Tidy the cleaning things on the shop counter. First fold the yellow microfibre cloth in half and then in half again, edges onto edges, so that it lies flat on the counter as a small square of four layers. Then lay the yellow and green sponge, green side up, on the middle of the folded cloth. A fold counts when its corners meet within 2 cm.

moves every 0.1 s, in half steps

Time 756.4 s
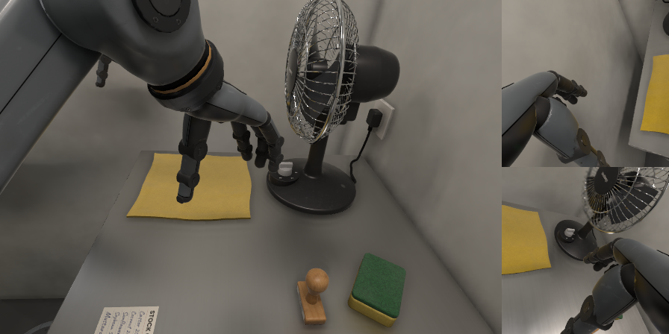C533 R495552324499600500566501575096t517487622i529606624m506607625r482607621e429555252 L432552415500600500433499426096t517513622i529394623m506393625r482393621e354568395

Lr500501500
R490508507500506500500t500506502i499494501m500494500r501494500 L505510497500506500500t500495502i499506501m500506500r501506500e493502508
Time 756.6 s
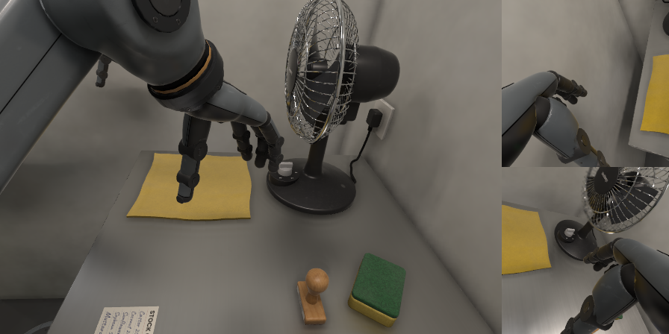C533 R495553324499600500567501574096t517487622i529606624m506607625r482606621e429555252 L432552415500600500433500426096t517512622i529394624m506393625r482394621e354568395

R477520521500514500500t500511502i499489501m500488500r501488500 L517524494502516499500t500489502i499511501m500512500r501512500e481504521
R469526527501518497500t500512501i499489501m500488500r501489500 L519528493501520497500i499511501m500512500r501512500e476504528
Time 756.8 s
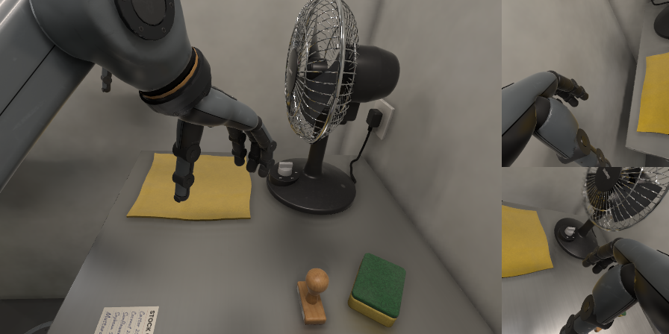C533 R492555326499600500571501570085t517496624i528597625m506598625r483598621e428556252 L434555414500600501428500431086t517505624i528403625m506402625r483403621e352569397

R468524525501518497500t500511500i499488500m500488500r501489500 L517526494499518498500t500489500i499512500m500512500r501512500e480502526
R474522520502516499500t500510500i499488500m500488500r501488500e478546536 L514524493499514498500t500490500i499512500m500512500r501512500e482502523
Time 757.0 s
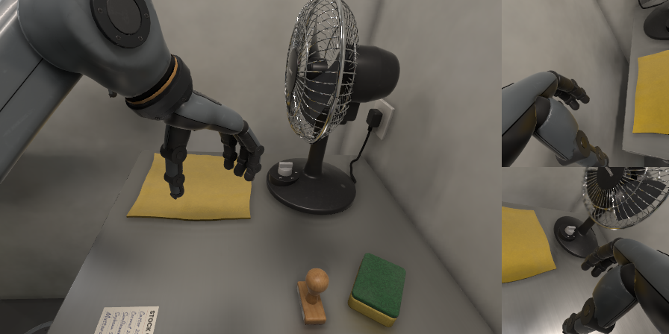C533 R489557328500600500575500566075t517501624i528592625m506593625r483593621e425557252 L435557413500600500424500435076t517500624i528408625m506407625r483408621e350569400

R485520514501514497500t500511500i499489500m500488500r501489500e467606618 L514520493499512498500t500490500i499511500m500512500r501512500e485500519
R489516513501512497500t500512500i499489500m500488500r501488500e454626690 L512516496500510500500t500489500i499511500m500512500r501512500e488500515
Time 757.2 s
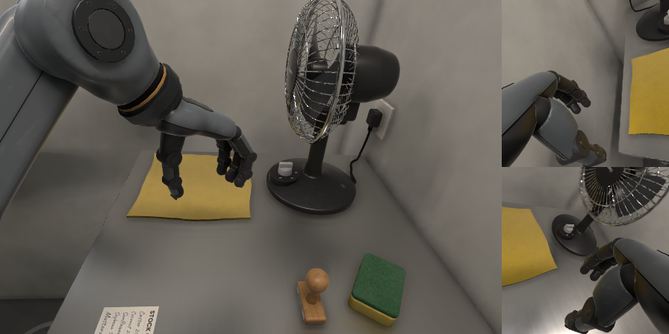C533 R487560330502600501579498561057t517509624i527582625m506583625r484583621e422569263 L437560412501600500421501439058t517492624i527418625m506417625r484418621e349569403

R481516519498510501500t500510500i499488500m500488500r501488500e452590687 L509514500502510499500t500490500i499512500m500512500r501512500e489500514
R477516521497508504500t500509500i499490500m500489500r501489500e460546636 L506514499499510498500t500491500i499511500m500511500r501507500e489500514
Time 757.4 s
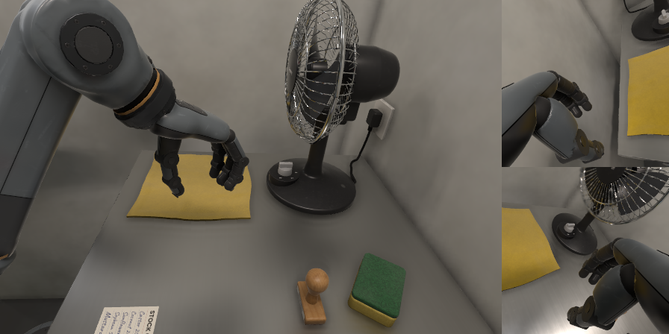C533 R485562333501600501581499558042t517516624i526574625m506575625r485575621e416579284 L438562412501600501418501442044t517486624i526426625m506425625r485425621e347569404

R480514515498508501500t500509500m500495500r500495500e463522591 L505512497499508498500t500491500i499506500m500505500r500505500e491500514
R485514510499508498500t500501499i500497499r500497500e459514577 L510512493501508497500t500498499i500503499r500503500e491498514
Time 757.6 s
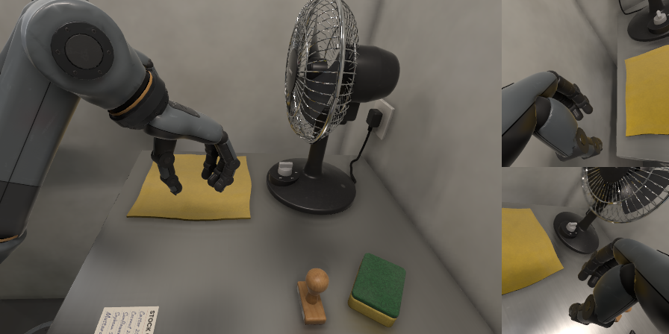C533 R483563334501600501583499556035t517520624i526571625m506572625r485572621e412582295 L439563412501600500417501444036t517482624i526429625m506429625r485427621e346569406

R477524516499514498500t501513497i499491498m500495499e436510589 L515520490502514499500t501486497i499509498m500506499e487496523
R465534529500522500500t500503500i500499500m500498500e412504586 L520530492502520499500t500497500i500501500m500502500e482492532
